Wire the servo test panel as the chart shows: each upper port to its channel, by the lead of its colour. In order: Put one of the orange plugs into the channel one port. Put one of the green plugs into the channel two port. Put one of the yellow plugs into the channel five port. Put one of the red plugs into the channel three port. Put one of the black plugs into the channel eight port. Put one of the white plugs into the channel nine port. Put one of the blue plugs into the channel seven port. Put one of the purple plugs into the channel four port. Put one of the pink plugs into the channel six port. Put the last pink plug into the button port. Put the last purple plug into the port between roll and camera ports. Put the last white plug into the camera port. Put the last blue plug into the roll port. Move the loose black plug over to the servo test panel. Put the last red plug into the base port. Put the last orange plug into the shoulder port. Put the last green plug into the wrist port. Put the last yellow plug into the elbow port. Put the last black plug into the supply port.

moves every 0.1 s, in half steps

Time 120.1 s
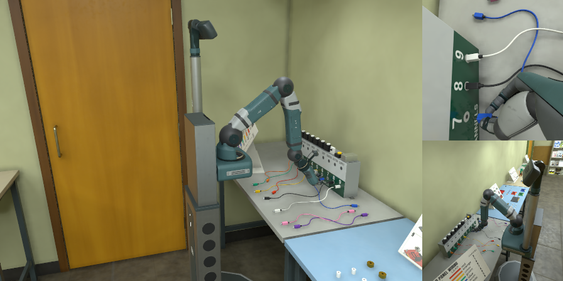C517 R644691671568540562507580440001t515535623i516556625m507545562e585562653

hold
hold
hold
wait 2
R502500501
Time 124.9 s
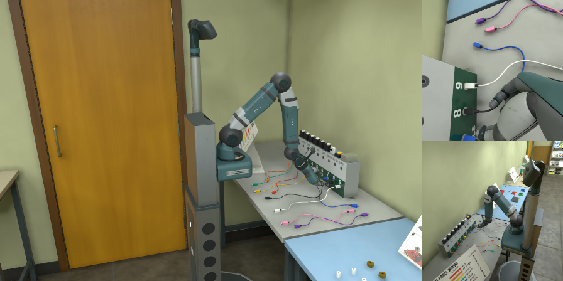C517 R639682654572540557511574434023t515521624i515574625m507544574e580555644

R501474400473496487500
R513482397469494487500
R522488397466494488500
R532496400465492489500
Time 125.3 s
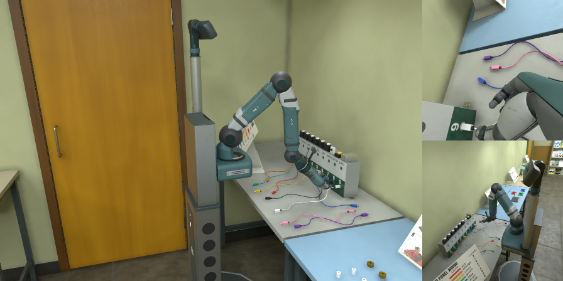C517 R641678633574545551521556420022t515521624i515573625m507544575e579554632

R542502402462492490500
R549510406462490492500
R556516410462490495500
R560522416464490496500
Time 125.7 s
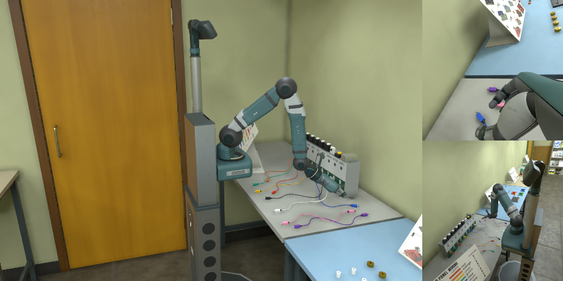C517 R652680613573554543530531410022t515521624i515573625m507544575e583560622

R563530424466490496500
R559540436472492497500
R550548449479494498500
R533546465487496500500
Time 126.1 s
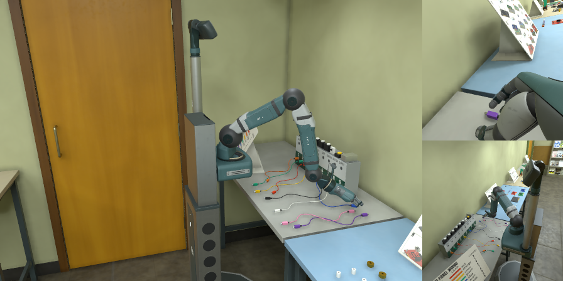C517 R665688599571561536537511408022t515521624i515573625m507544575e590572615

R517538484494498499500
R505524494498500499500
R500510496
R499502497
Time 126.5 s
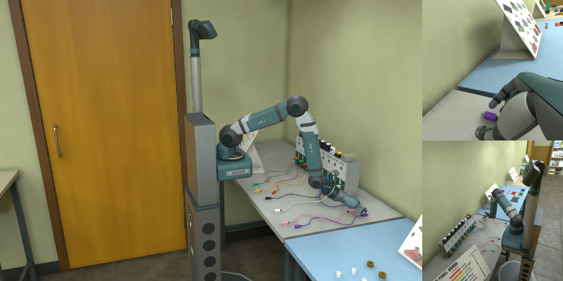C517 R667694597571562534538508408022t515521624i515573625m507544575e593577613

hold
Rt500501500
R504506496501502498500t500505500i500496500
R509516487502504496500
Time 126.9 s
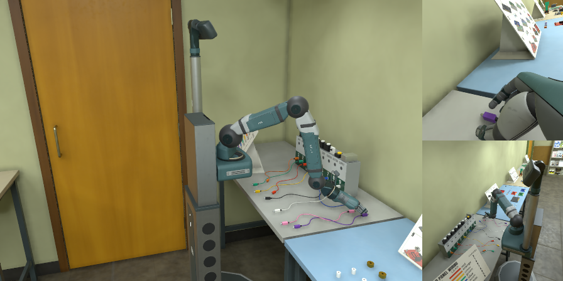C517 R667695596572561534537508407019t515523624i515571625m507544575e593578613

R511524483502504496500t500505500i500496500
R509526487502504496500t500504500i500496500
R505524494t500504500i500496500
R502518496t500504500i500496500
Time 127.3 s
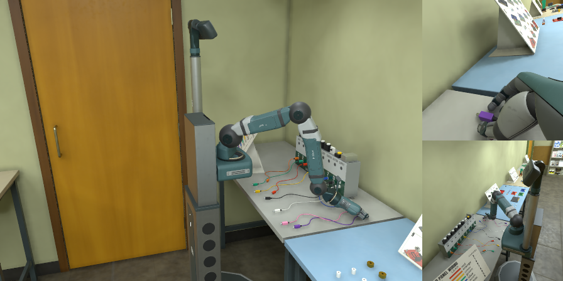C517 R669700594574559533535508407012t515528624i515566625m507544575e596584611

R501510498t501500500i500499500
R497508501t501511497i501490497m500500498
Rt502524492i503478492m500500497
Rt504535484i506467484
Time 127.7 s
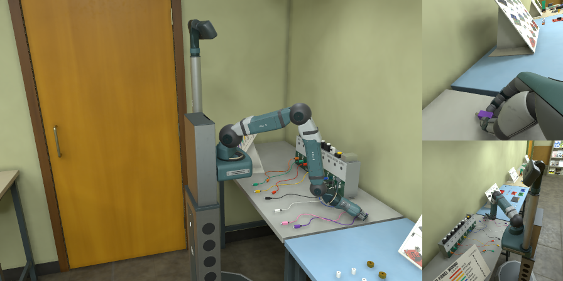C517 R669701593574559533535508407000t516536623i516558623m507544572e596585611

Rt504532483i506471484m500500497
Ri506471484m500500497
Rt504532483i506470483m500500497
Rm500500497
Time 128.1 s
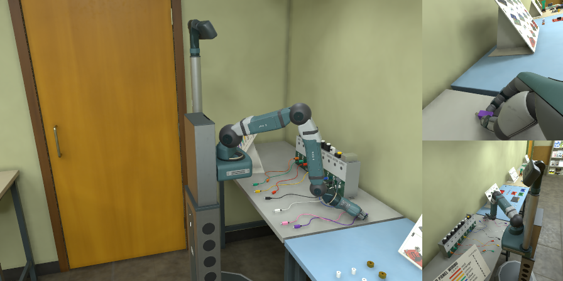C517 R669701593574559533535508407000t516538622i517558623m507544569e596585611

Rm500500497
hold
Rm500500497
R499496502
R497488501m500500497
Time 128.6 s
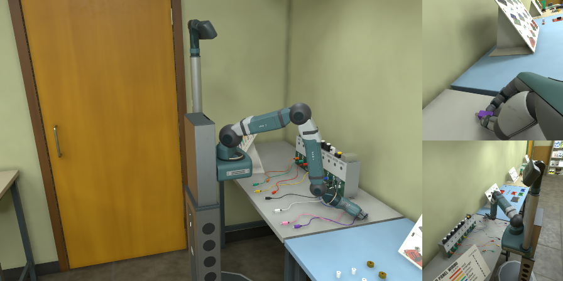C517 R669701593574559533535508407000t515538622i517558623m507544565e596585611

R493472501t504528486i505472486m500500497
R487458500504502502500t503521491i503478491
R477440502508504506500t502514494i502485494m500501498
R467420504513506513500t502511496i501487495
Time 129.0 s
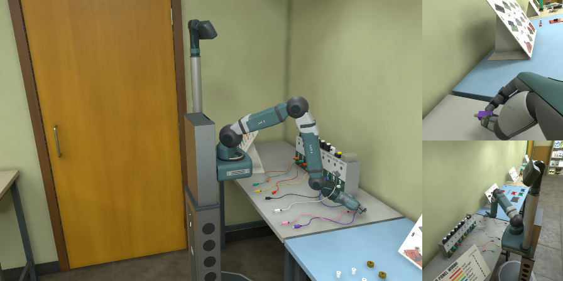C517 R666692594573560533533512406000t515538622i518558624m507545562e592576612

R458406504518508518500t502513495i500485493
R451404505519510521500t503518493i503482492
R450406506522512524500t504522491i504478490m500500501
R446406509522514527500t504526489i505475488
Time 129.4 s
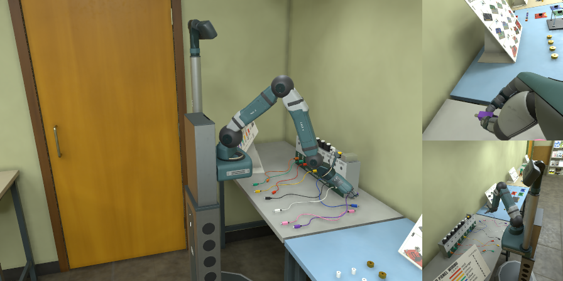C517 R656672594567565536523529407000t515537622i517558624m507545562e575553617

R445408513524514528500t505528486i505472485
R444408514523516529500t505531484i505469482
R443410516523516529500
R438414521523518529500t505533483i507467481
